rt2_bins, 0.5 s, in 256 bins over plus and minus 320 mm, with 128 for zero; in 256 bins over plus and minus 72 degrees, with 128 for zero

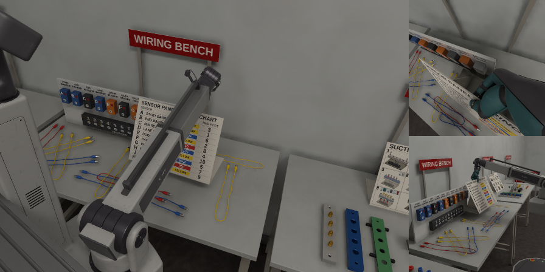R 646 265 315, -75 27 -61, 66 38 -65, 0, tips 16 40 122, 20 52 120, 3 52 122, -13 50 119, -28 63 107. Base. Camera -271 -493 1047, 68 45 -58, 59 -81 6

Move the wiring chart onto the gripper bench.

0 137 95 127 130 129 133 255 128 128 128 128 128 128 128 128 128 128 128 128 128 128 128 128 128 128
